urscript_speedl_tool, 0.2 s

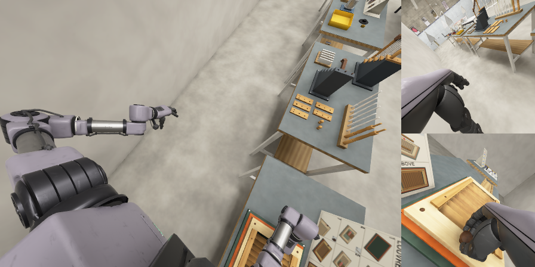R 424 895 -237, 1 100 1, -47 2 -88, 22, tips 14 28 124, 22 64 125, 5 65 125, -12 43 56, -28 41 50. L -188 695 384, 0 100 0, -67 0 -74, 96, tips 15 12 123, 26 -105 124, 5 -106 125, -16 -106 122, -40 -102 103. Base. Camera 954, 0 92 40, 100 0 0

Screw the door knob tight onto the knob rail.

speedl(in_tool([0.002, 0.000, 0.000, -0.02, -0.01, 0.22]), a=5) # right
rq_move(200) # right
set_thumb([-0.015, -0.091, 0.027]) # right
set_index([0.003, 0.047, 0.015]) # right
set_middle([0.000, 0.036, 0.014]) # right
set_ring([0.000, 0.000, 0.000]) # right
set_little([0.000, 0.000, 0.000]) # right
speedl(in_tool([0.000, 0.000, 0.000, 0.00, 0.00, 0.00]), a=5) # left
rq_move(0) # left
set_thumb([0.000, 0.000, 0.000]) # left
set_index([0.000, 0.000, 0.000]) # left
set_middle([0.000, 0.000, 0.000]) # left
set_ring([0.000, 0.000, 0.000]) # left
set_little([0.000, 0.000, 0.000]) # left
set_base([0.000, 0.000, 0.00])
